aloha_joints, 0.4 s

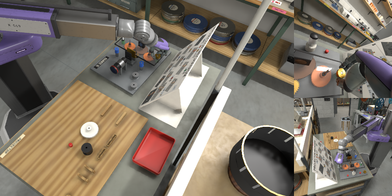R joints -53 87 208 20 -56 -37, 462 662 63, 1 -2 -100, 12 99 -1, 24, tips 15 27 122, 24 67 123, 6 66 123, -8 30 71, -17 31 63. Torso joints 662. Base. Camera 1033 111 842, -42 37 -83, 59 80 6
[-0.931, 1.519, 0.208, 0.349, -0.974, -0.639, 0.26, 0.015, 0.027, 0.122, 0.024, 0.067, 0.123, 0.006, 0.066, 0.123, -0.008, 0.030, 0.071, -0.017, 0.031, 0.063, 0.662, 0.000, 0.000, 0.000]

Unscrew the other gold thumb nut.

[-0.870, 1.522, 0.281, 0.641, -1.391, -1.416, 0.26, 0.014, 0.027, 0.122, 0.023, 0.068, 0.123, 0.006, 0.067, 0.122, -0.009, 0.029, 0.070, -0.018, 0.031, 0.063, 0.662, 0.000, 0.000, -0.001]
